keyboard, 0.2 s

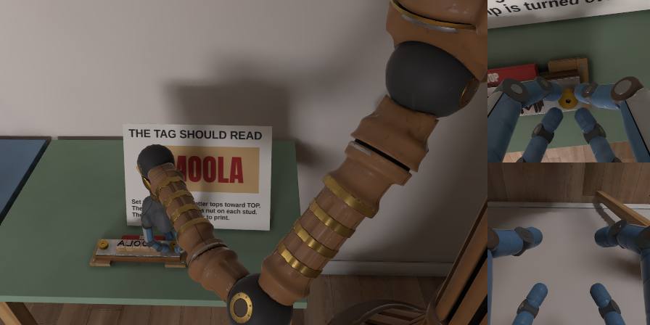R 449 874 1053, -11 99 12, -70 -16 70, 90, tips 0 -55 179, 54 0 179, 0 55 179, -54 0 179. L -211 914 728, 1 100 0, 82 -1 57, 28, tips 0 23 179, 24 0 179, 0 -24 179, -24 0 179. Base. Camera 973, -2 66 75, 100 3 0

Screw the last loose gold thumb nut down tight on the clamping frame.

L> f1 q25
